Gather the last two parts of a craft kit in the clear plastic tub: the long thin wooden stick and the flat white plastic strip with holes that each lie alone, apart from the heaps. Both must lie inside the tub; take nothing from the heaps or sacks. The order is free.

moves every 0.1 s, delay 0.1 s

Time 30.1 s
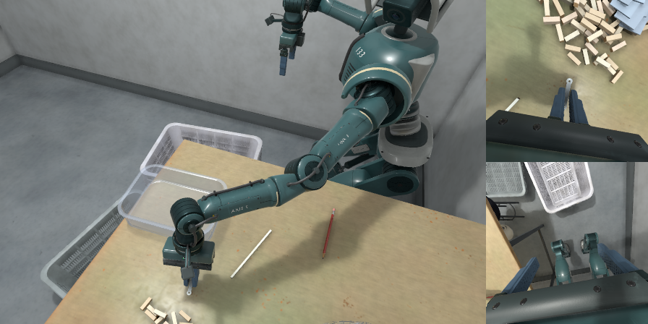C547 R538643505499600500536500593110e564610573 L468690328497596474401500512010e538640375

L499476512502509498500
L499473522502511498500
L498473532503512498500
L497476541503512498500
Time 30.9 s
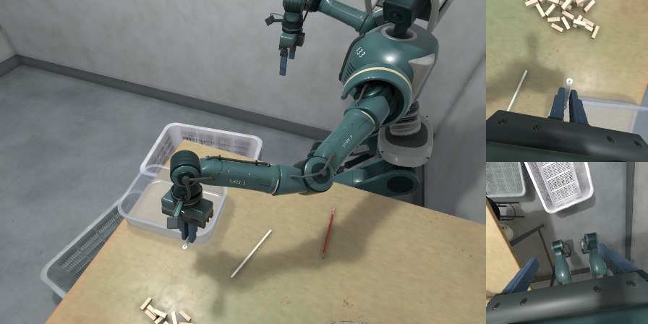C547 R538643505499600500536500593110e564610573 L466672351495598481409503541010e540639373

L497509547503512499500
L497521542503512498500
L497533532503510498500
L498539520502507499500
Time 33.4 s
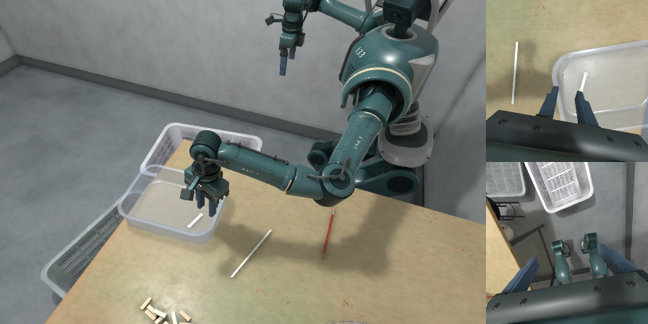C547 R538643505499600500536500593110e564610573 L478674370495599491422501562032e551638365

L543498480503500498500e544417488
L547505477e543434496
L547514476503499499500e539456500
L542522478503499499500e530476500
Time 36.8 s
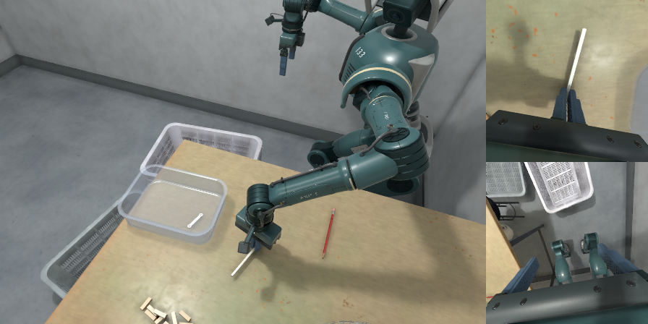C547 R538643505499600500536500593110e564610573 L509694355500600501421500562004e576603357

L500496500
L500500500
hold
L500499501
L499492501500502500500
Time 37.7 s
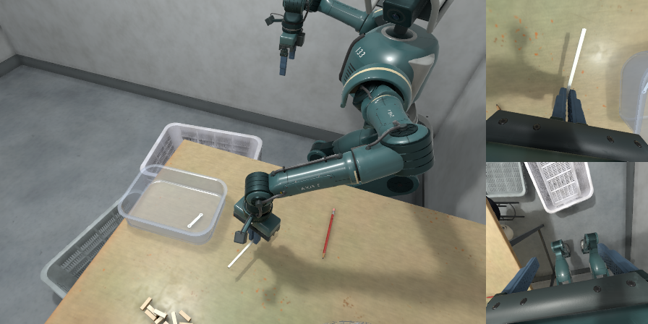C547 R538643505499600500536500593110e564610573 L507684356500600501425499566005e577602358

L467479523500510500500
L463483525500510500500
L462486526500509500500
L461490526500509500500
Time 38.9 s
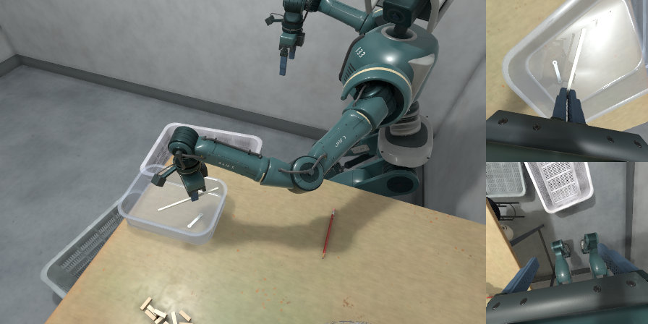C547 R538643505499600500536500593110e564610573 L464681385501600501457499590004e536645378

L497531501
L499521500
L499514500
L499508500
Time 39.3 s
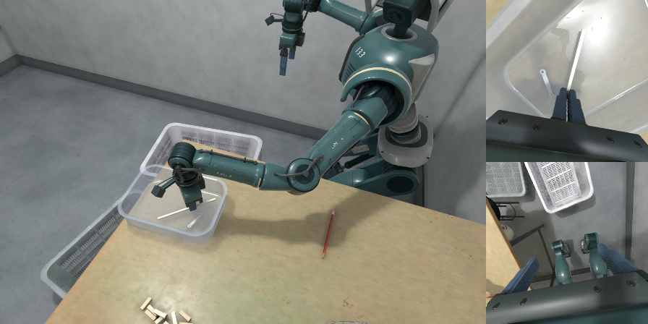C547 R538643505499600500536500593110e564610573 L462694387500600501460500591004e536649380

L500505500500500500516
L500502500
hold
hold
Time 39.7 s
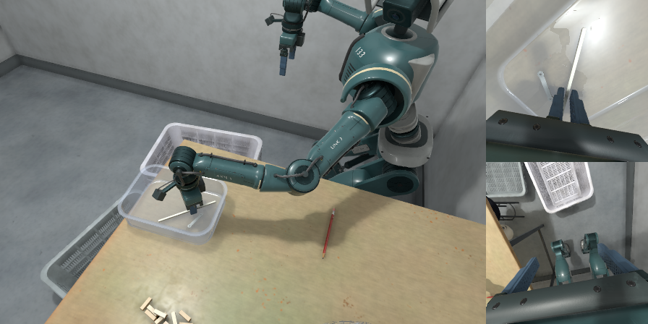C547 R538643505499600500536500593110e564610573 L462697387500600501460499591017e536650380

hold
hold
L500490500
L500479500
L500466500
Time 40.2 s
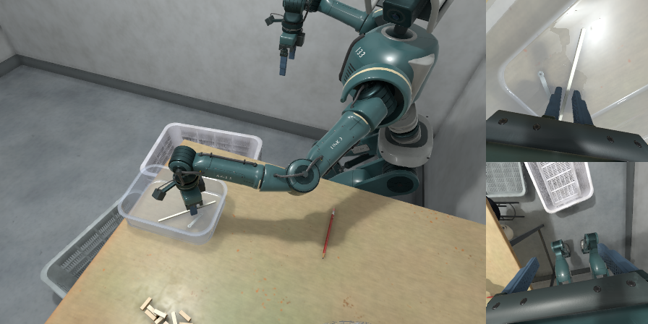C547 R538643505499600500536500593110e564610573 L462696387501600501460500591020e536650380

L501458500500500500539
L504452501e496481497
L509451503e500476492
L514458504e506478488
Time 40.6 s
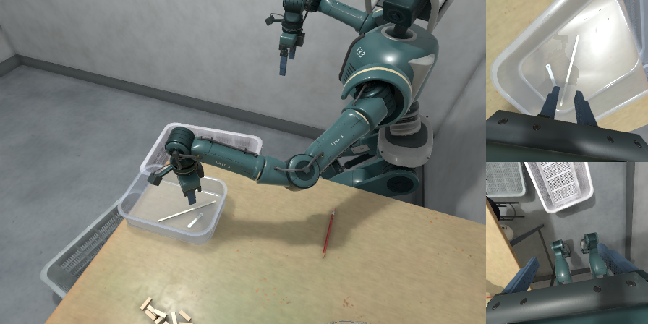C547 R538643505499600500536500593110e564610573 L462678387500600501460499592034e534644380

L517466505e509479486
L516477505e509485488
L512486504e505492493
L506494503e503498497
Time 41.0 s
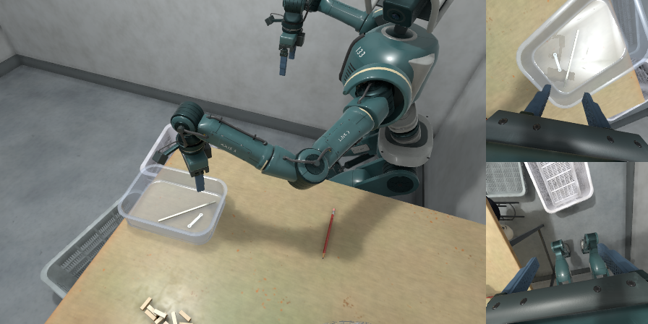C547 R538643505499600500536500593110e564609573 L469663389500600500460500591059e538635374

Le501499499
hold
hold
hold
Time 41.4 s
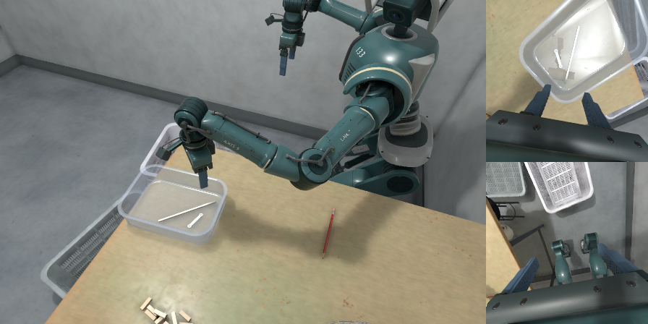C547 R538643505499600500536500593110e564609573 L470662389500600501460500591059e538634373

hold
hold
hold
hold
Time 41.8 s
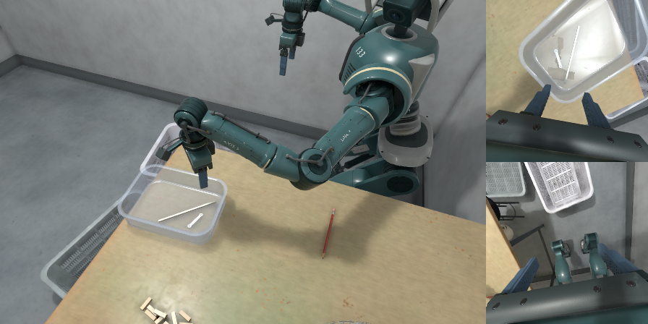C547 R538643505499600500536500593110e564609573 L470662389500600501460499591059e538634373

hold
hold
hold
hold
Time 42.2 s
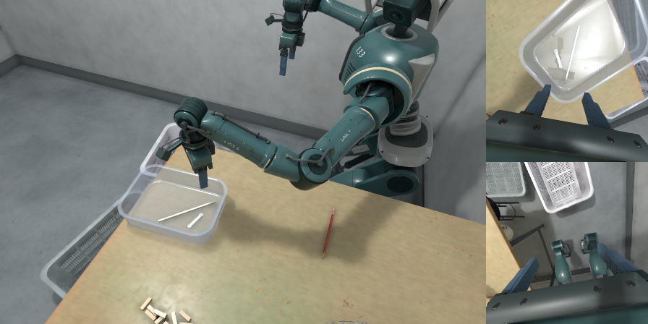C547 R538643505499600500536500593110e564609573 L470662389500600501460499591059e538634373

done
